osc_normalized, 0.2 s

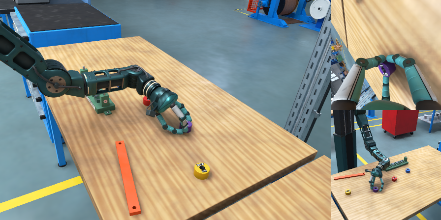R 515 -394 20, 15 -66 -74, 35 73 -58, 40, tips 0 -10 152, 9 5 152, -55 32 152. Base. Camera -138 -728 551, 72 45 -54, 56 -82 6

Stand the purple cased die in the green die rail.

[-0.001, 0.000, -0.002, 0.000, 0.000, 0.000, 0.49, 0.000, 0.000, 0.000, 0.000, 0.000, 0.000, 0.031, -0.019, 0.000, 0.000, 0.000, 0.000]
